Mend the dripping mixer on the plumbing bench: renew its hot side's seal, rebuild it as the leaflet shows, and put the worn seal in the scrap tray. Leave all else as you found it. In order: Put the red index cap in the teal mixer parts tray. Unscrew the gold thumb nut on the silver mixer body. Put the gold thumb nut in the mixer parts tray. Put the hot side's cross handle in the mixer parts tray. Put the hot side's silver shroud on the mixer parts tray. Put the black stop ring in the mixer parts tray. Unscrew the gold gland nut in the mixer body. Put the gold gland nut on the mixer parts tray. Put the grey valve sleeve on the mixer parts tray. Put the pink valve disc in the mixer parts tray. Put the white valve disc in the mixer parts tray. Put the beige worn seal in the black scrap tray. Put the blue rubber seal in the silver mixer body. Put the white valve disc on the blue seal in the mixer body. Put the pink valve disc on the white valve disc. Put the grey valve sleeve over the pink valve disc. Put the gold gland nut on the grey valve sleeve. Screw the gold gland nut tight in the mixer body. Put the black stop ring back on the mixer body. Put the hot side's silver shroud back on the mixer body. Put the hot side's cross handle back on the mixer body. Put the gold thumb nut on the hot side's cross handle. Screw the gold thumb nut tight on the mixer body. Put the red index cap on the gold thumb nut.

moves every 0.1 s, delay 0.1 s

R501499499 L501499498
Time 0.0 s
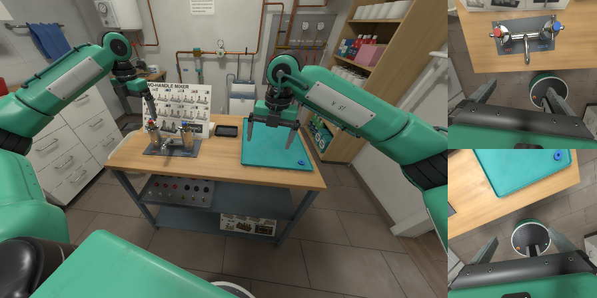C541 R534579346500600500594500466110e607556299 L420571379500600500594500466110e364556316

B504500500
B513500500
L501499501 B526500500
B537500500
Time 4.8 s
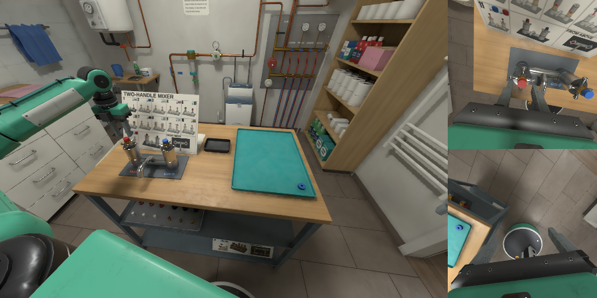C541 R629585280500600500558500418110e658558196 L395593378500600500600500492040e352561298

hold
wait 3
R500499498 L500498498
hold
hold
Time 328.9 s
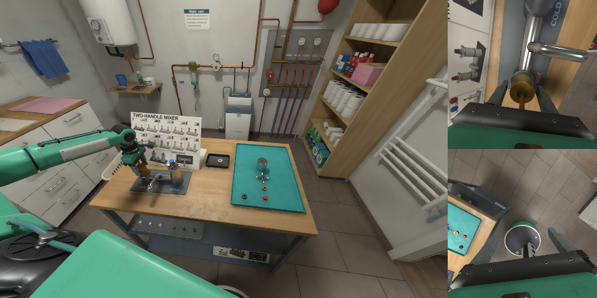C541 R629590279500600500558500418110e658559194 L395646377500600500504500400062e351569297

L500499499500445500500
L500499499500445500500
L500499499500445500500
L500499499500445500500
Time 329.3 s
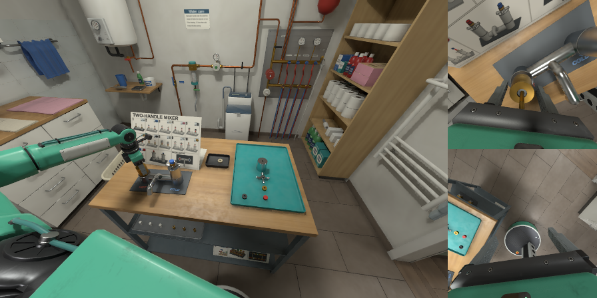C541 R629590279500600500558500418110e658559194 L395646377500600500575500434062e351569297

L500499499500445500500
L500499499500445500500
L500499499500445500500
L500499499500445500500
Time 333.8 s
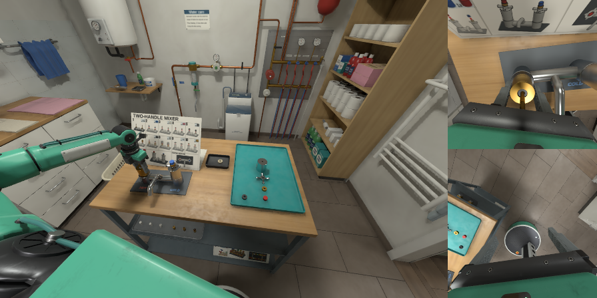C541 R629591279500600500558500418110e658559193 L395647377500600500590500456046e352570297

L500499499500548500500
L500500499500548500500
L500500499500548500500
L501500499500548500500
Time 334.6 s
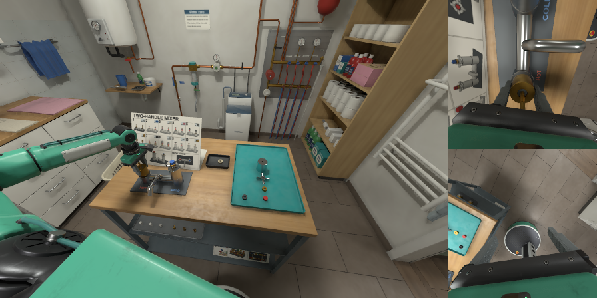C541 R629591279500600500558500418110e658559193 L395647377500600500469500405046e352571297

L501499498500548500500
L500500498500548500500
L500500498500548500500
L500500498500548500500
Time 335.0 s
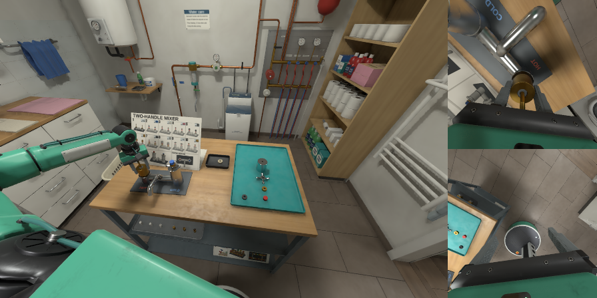C541 R629591279500600500558500418110e658559193 L395647377500600500414500449046e352571297

L501500498500547500500
L501500498500538500500
L501500498500528500500
L500500498500515500500
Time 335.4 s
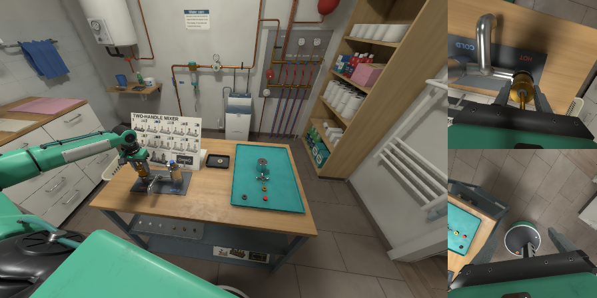C541 R629591279500600500558500418110e658559193 L395647377500600500401500511046e352571297

L500500498500505500500
hold
hold
L500500498500500500516
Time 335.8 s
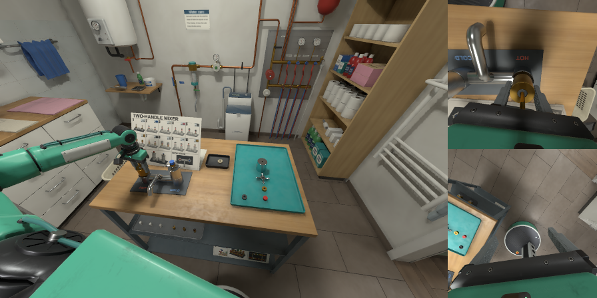C541 R629591279500600500558500418110e657559193 L395647377500600500403500525046e352571297

L500499498
hold
hold
L500499499500493500500
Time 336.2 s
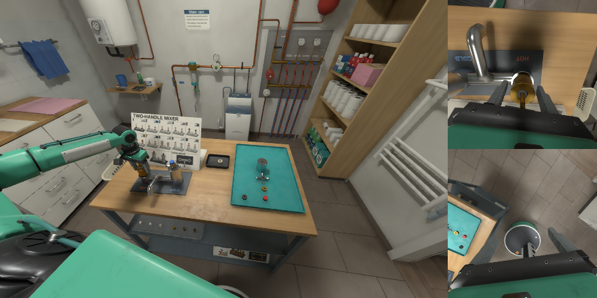C541 R629591279500600500558500418110e658559193 L395647377500600500403500525062e352571297

L500499500500483500500
L500499500500469500500
L500499499501456500500
L500499498501448500500
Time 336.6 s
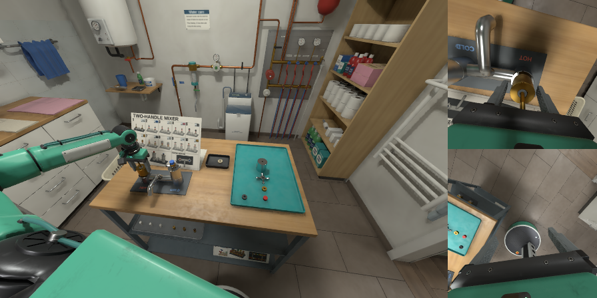C541 R629591279500600500558500418110e658559193 L395647377500600499400500500062e352571297

L500499498500445500500
L500499499500445500500
L500499499500445500500
L500499499500445500500
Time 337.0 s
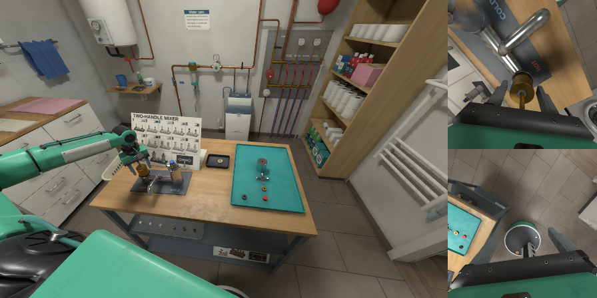C541 R629591279500600500558500418110e658559193 L395647377500600500430500429062e352571297

L500499499500445500500
L500499499500445500500
L500499499500445500500
L500499499500445500500
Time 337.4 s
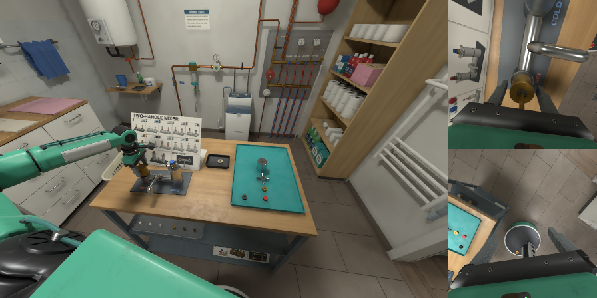C541 R629591279500600500558500418110e658559193 L395647377500600500504500400062e352571297

L500499499500445500500
L500499499500445500500
L500499499500445500500
L500499499500445500500
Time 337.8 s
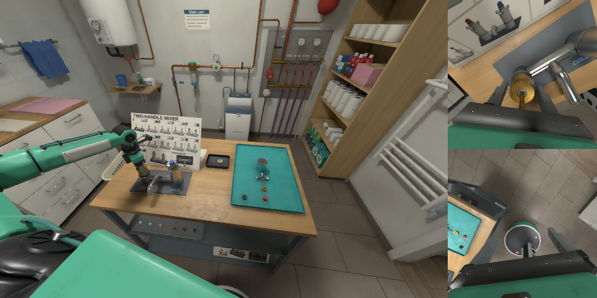C541 R629591279500600500558500418110e658559193 L395647377500600500575500434062e352572297

L500499499500445500500
L500499499501445500500
L500499499501445500500
L500499499500445500500
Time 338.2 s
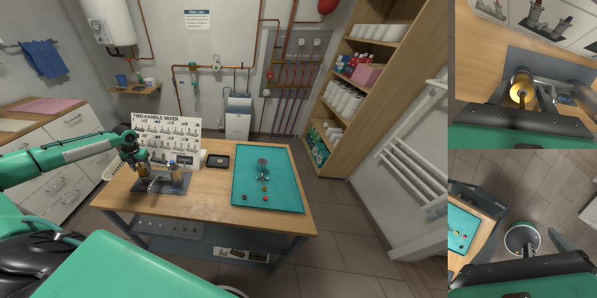C541 R629591279500600500558500418110e658559193 L395647377500600500599500510062e352572297

L500499499500445500500
L500499499500445500500
L500499499500445500500
L500499499500445500500
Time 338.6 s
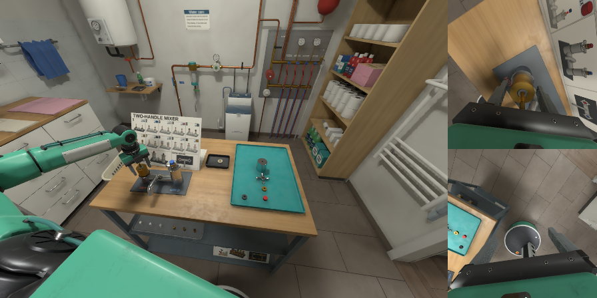C541 R629591279500600500558500418110e658559193 L395647377499600500560500580062e352572297

L500499499501445500500
L500499499501445500500e500497501
L500499498500445500500
L500499499500451500500
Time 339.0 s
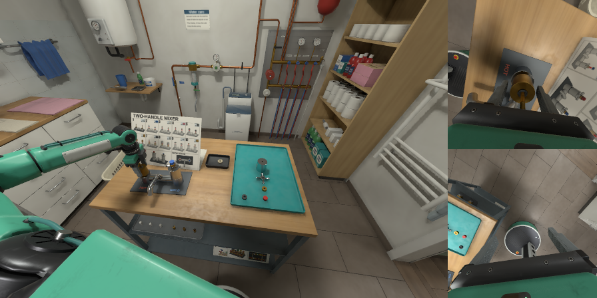C541 R629591279500600500558500418110e658559193 L395647377499600500483500599062e352572297

L500500499500462500500
L500499499501476500500
L500499499501490500500
hold
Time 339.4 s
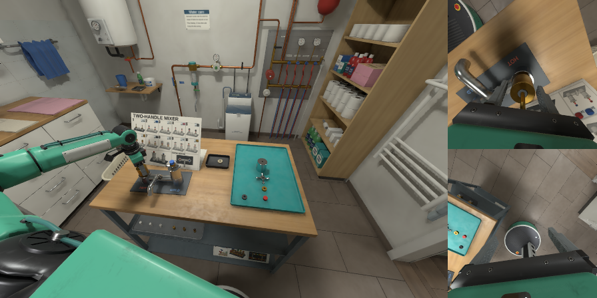C541 R629591279500600500558500418110e658559193 L395647377500600500432500574062e352571297

L500499499500500500500
L500499499500500500492
hold
L500499499500500500492
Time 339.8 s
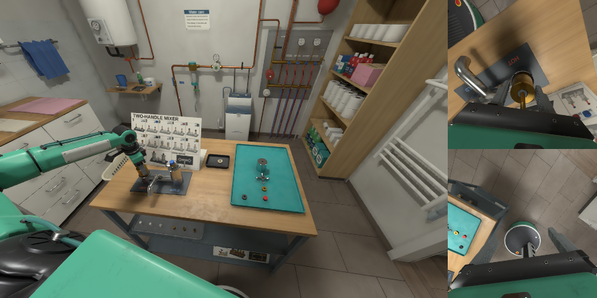C541 R629591279500600500558500418110e658559193 L395647377500600500431500572054e352571297

hold
L501499499500500500492
hold
hold
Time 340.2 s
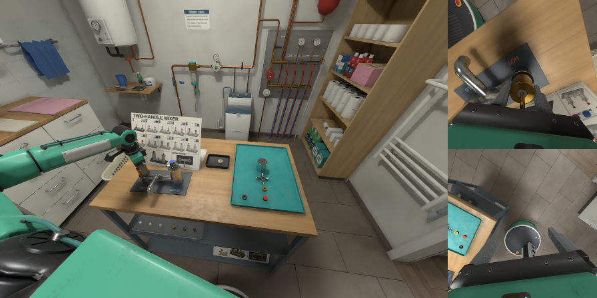C541 R629591279500600500558500418110e658559193 L395647377500600500431500572046e352572297

hold
L501499498500506500500
L501499498500515500500
L501499499500527500500
L501499499500539500500
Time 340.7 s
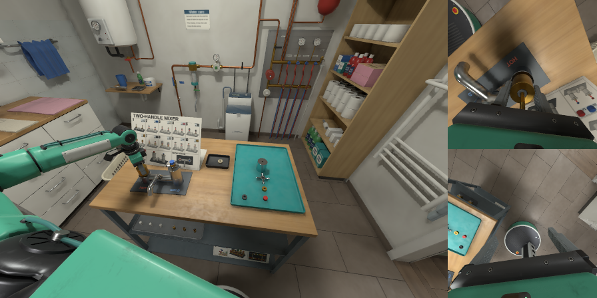C541 R629591279500600500558500418110e658559193 L395647377500600500442500582046e352571297

L501499499500546500500
L501499499500549500500
L501499499500549500500
L500499498500549500500
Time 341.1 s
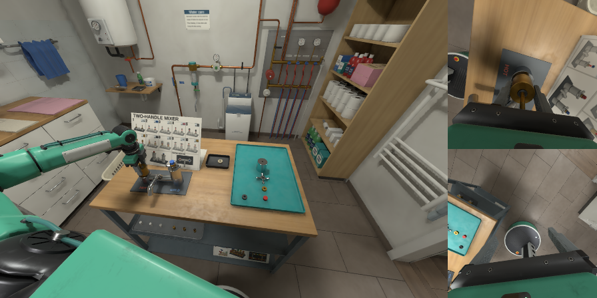C541 R629591279500600500558500418110e658559193 L395647377499600500505500600046e352572297

L500499498500549500500
L500499499500549500500
L501499499500548500500
L501499499500548500500
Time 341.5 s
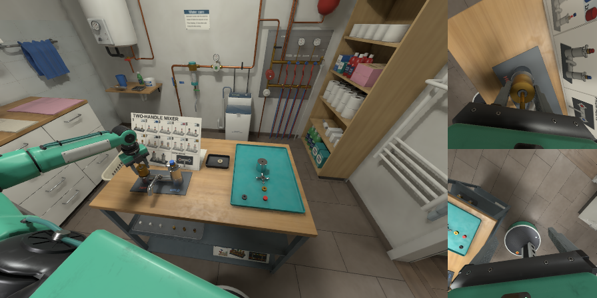C541 R629591279500600500558500418110e658559193 L395647377500600500570500571046e352571297

L501499499500548500500
L501499499500548500500
L501499498500548500500
L501499498500549500500
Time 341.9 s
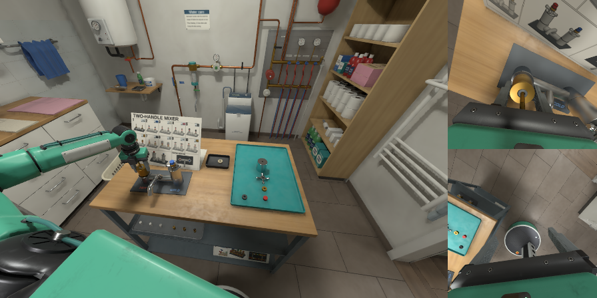C541 R629591279500600500558500418110e658559193 L395648377500600501600500509046e352571297

L501499498500549500500
L501499498500548500500
L501499498500548500500
L501499499500548500500
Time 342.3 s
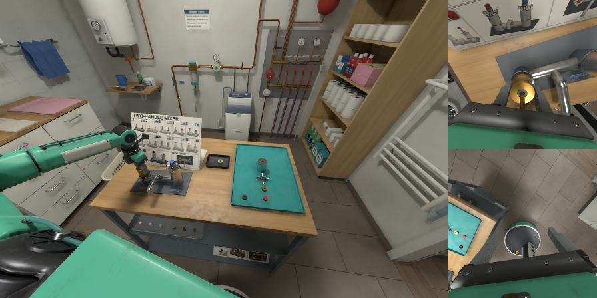C541 R629591279500600500558500418110e658559193 L395648377500600500581500441046e352571297

L501499499500548501500
L501499499500548500500
L501500499500548500500
L501500498500548500500
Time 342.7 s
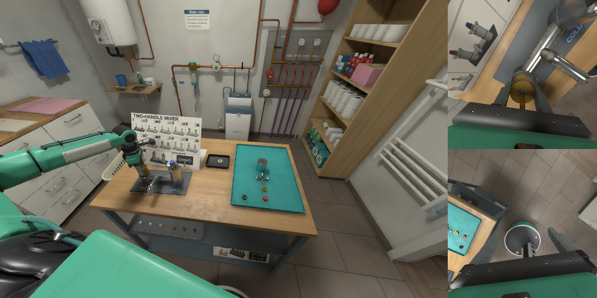C541 R629591279500600500558500418110e658559193 L395648377500600500522500402046e352572297

L501500498500548500500
L501500498500549500500
L501500499500549500500
L501500499500548500500
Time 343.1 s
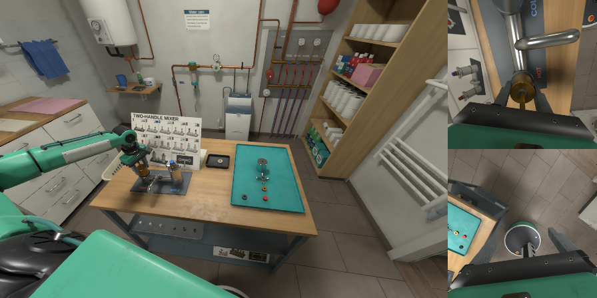C541 R629591279500600500558500418110e658559193 L395648377500600500452500412046e352572297

L501500499500548500500
L501500499500548500500
L501500498500548500500
L501500498500548500500
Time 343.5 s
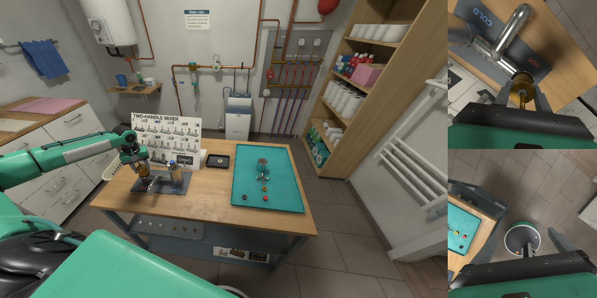C541 R629591279500600500558500418110e658559193 L395648377500600500406500465046e352572297

L501500498500543500500
L501500498500533500500
L501500498500521500500
L501500498500510500500
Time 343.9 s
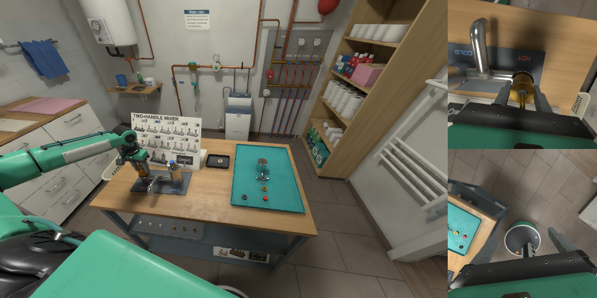C541 R629591279500600500558500418110e658559193 L395648377500600500402500520046e352572297

hold
hold
L501500498500499500516
hold
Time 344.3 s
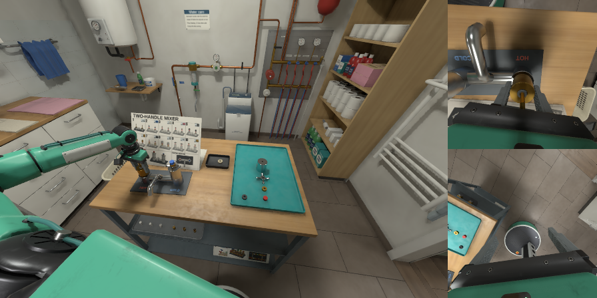C541 R629591279500600500558500418110e658559193 L395648377500600500403500525046e352572297

L500499499
hold
L500499499500498500500
L500499499500489500500
L500498499500477500500e501498502
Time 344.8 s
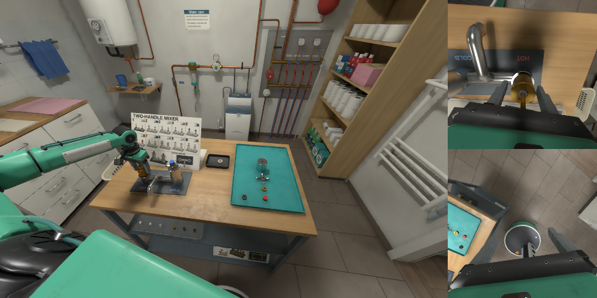C541 R629591279500600500558500418110e658559193 L395648377500600500403500524062e352572297

L499498499500462500500
L499499500501451500500
L500500499500446500500
L500499499500445500500
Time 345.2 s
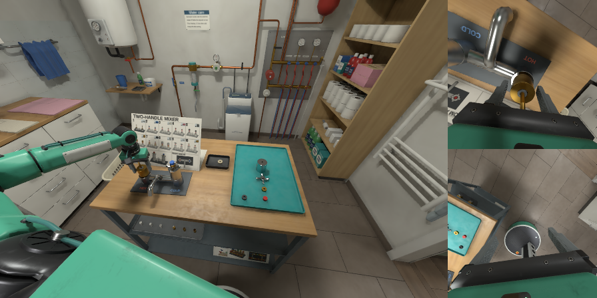C541 R629592279500600500558500418110e657559193 L395649377500600500404500473062e352572297

L500499499500445500500
L500499499500445500500
L500499499500445500500
L500499499500445500500
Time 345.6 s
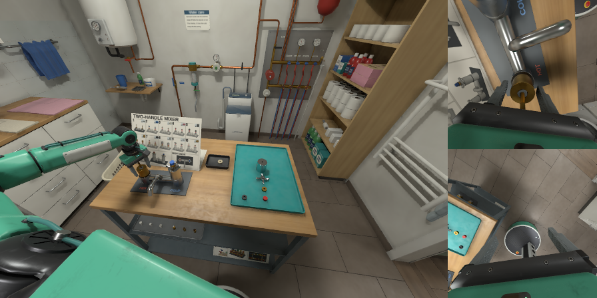C541 R629592279500600500558500418110e657559193 L395648377500600500454500411062e352572297

L500499499500445500500
L500499498500445500500
L500499499500445500500
L500499499500445500500
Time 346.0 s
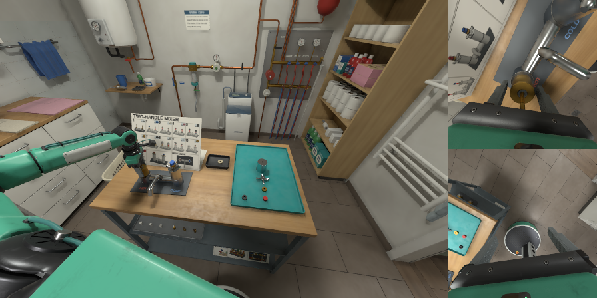C541 R629592279500600500558500418110e658559193 L395649377500600500534500406062e352572297

L500499499500445500500
L500499499500445500500
L500499499500445500500
L500499499500445500500
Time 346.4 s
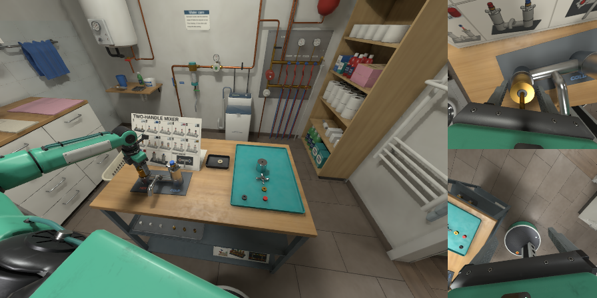C541 R629592279500600500558500418110e657559193 L395648377500600500592500460062e352573297

L500499499500445500500
L500499498500445500500
L500499498500445500500
L500499499500445500500
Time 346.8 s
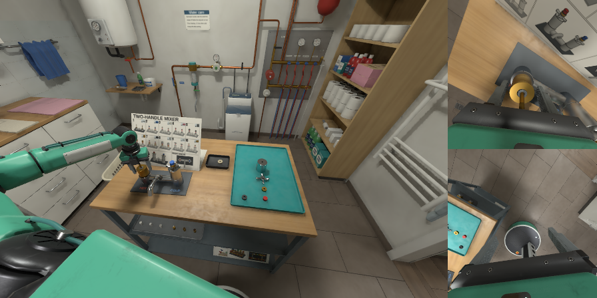C541 R629592279500600500558500418110e657559193 L395649377500600500592500540062e352573297

L500499499501445500500
L500499499501445500500
L500499499500445500500e500498502
L500499499500445500500
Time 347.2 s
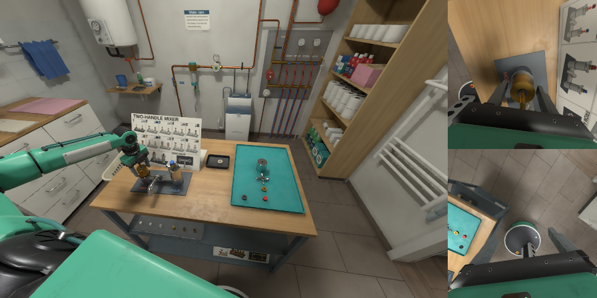C541 R629592279500600500558500418110e657559193 L395648377500600500534500594062e352573297

L500498500500445500500
L500499499500447500500
L500499499501456500500
L500499499501469500500
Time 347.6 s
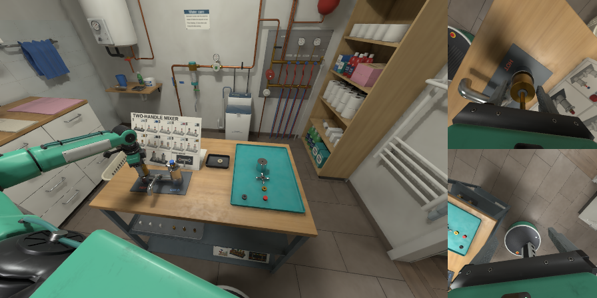C541 R629591279500600500558500418110e657559193 L395647377500600499455500589062e352571297

L500499499500483500500
hold
hold
L500499499500500500492
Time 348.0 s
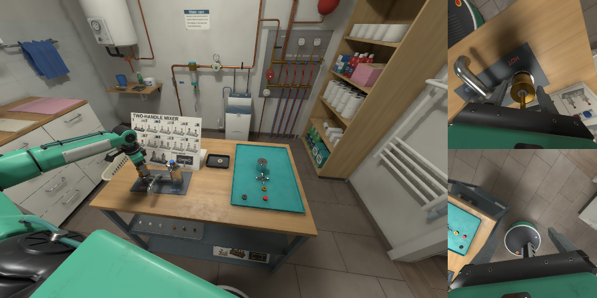C541 R629591279500600500558500418110e658559193 L395647377500600500431500572062e352571297

hold
L500499499500500500492
hold
L500499498500501500492
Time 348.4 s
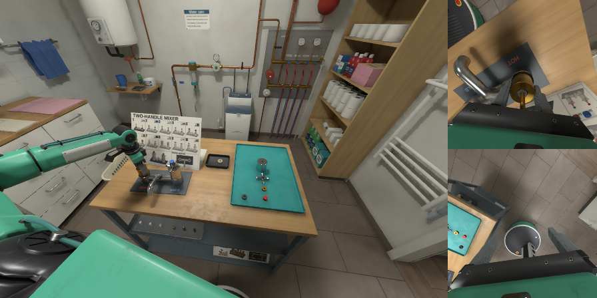C541 R629591279500600500558500418110e658559193 L395647377500600499431500572047e352571297

hold
L500499498500502500500
L500499498500510500500
L500499499500520500500
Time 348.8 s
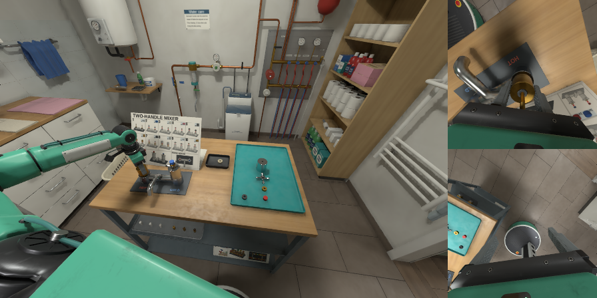C541 R629591279500600500558500418110e658559193 L395647377500600499432500573046e352571297

L500499499500533500500
L500500499500543500500
L500500498500548500500
L500500498500548500500
